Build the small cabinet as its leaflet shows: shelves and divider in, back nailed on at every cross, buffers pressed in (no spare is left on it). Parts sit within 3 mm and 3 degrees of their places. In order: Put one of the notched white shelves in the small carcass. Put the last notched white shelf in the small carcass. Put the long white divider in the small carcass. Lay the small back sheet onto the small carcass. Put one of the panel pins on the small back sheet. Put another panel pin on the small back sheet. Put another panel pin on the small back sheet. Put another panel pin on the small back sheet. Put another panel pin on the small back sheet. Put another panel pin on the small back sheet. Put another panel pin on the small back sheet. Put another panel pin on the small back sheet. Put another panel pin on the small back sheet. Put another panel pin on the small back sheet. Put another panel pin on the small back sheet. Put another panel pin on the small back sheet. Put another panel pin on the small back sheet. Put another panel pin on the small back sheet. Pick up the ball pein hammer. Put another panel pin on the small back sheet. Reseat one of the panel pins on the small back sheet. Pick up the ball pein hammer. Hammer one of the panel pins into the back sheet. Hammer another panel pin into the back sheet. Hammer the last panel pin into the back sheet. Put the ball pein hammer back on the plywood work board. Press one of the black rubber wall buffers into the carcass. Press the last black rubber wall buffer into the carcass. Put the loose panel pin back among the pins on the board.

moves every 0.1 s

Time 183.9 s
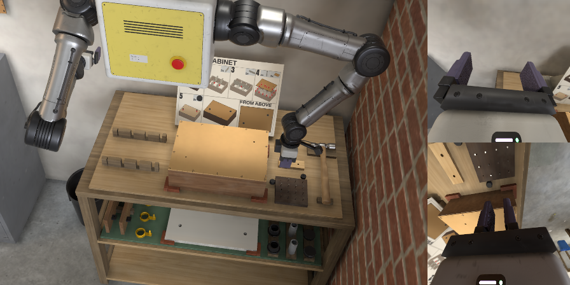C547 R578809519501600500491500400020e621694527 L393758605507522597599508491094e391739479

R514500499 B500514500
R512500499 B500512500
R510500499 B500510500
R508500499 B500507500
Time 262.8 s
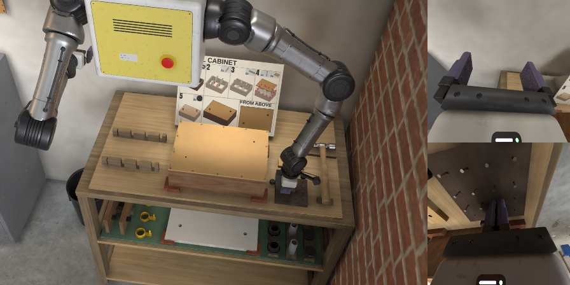C547 R584847517501600500489500401002e605723531 L386758606507522597599508491094e385739480

R499476500
R501462501
R501454500
R501450500
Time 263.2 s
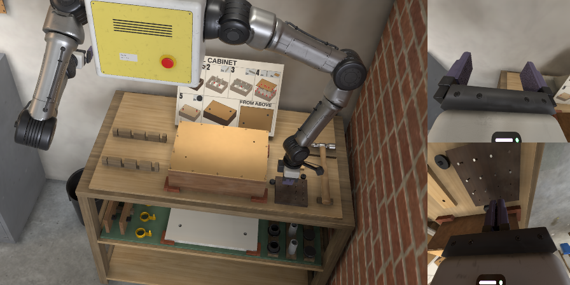C547 R584831517501600500489500401002e610711530 L386758606507522597599508491094e385739480

R499450501
R495451504
R489456508
R479469515
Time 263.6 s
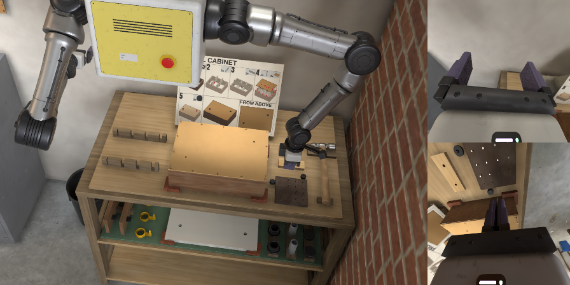C547 R582814519501600500489500401002e615693526 L386758606507522597599508491094e385739480

R468483523
R460494528
R458499529
R458500529e495526518
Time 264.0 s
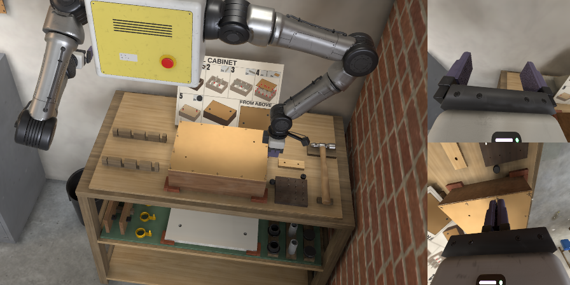C547 R566809530501600500489500401002e615696529 L386758606507522597599508491094e385739480

R458501530
R459501532
R459501530
R458500530
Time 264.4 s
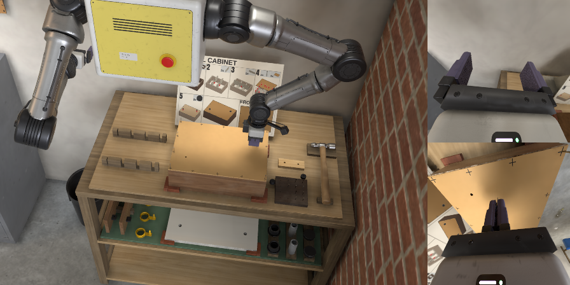C547 R549809543501600500489500401002e611708537 L386758606507522597599508492094e385738480

R458500530
R458500530e483533530
R459499529
R459499529
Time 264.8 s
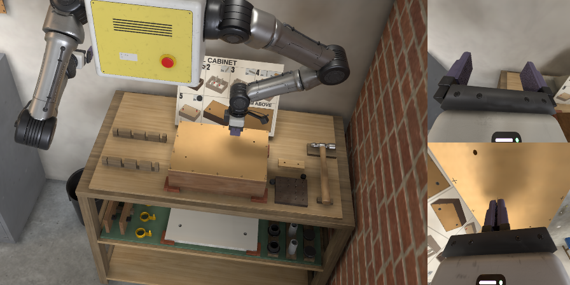C547 R534809554501600500489500401002e605721549 L386758606507522597599508492094e385738480

R459500530
R458500531
R459500530
R459500530e469524533
